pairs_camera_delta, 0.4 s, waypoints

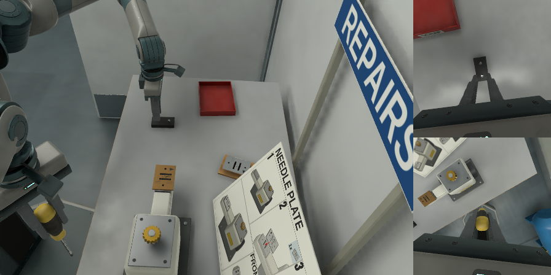R -285 158 614, -4 66 75, -65 55 -52, 29. L -171 -82 1154, -5 66 75, 1 75 -66, 26. Base. Camera 870, 4 -66 -75

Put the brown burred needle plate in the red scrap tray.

R: position x=+0 y=+0 z=+0 grip=-29 | L: position x=+9 y=-6 z=-42 rotation rx=-0.5 ry=+6.7 rz=+7.5 grip=+9 | base forward=+0 left=+0 turn_left=+0.0
